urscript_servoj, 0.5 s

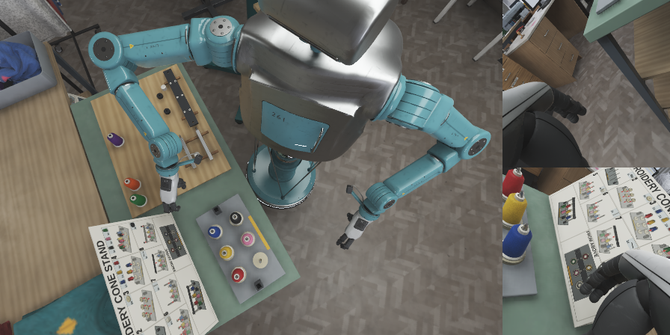R joints 91 67 -110 125 39 -52 68, 448 -263 131, 0 0 -100, 99 16 0, 58, tips 15 10 124, 22 83 125, 4 83 125. L joints -32 52 -8 128 7 -48 48, 294 325 -14, 0 0 -100, -100 0 0, 96, tips 15 12 123, 21 -106 124, 4 -106 125. Torso joints 358. Base. Camera 477 44 928, -27 -15 -95, -41 91 -3
servoj([1.5913, 1.1754, -1.9121, 2.1778, 0.6773, -0.9158, 1.1892]) # right
rq_move(102) # right
set_thumb([0.015, 0.010, 0.124]) # right
set_index([0.022, 0.083, 0.125]) # right
set_middle([0.004, 0.083, 0.125]) # right
servoj([-0.5509, 0.9121, -0.1390, 2.2285, 0.1183, -0.8339, 0.8374]) # left
rq_move(0) # left
set_thumb([0.015, 0.012, 0.123]) # left
set_index([0.021, -0.106, 0.124]) # left
set_middle([0.004, -0.106, 0.125]) # left
set_torso([0.358])
set_base([0.000, 0.000, 0.0000])

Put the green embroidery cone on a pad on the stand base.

servoj([1.6437, 1.3154, -1.9696, 1.8955, 0.9355, -0.6614, 0.8205]) # right
set_thumb([0.015, 0.011, 0.124]) # right
servoj([-0.5478, 0.9109, -0.1418, 2.2258, 0.1180, -0.8346, 0.8363]) # left
set_base([0.000, 0.000, -0.0002])
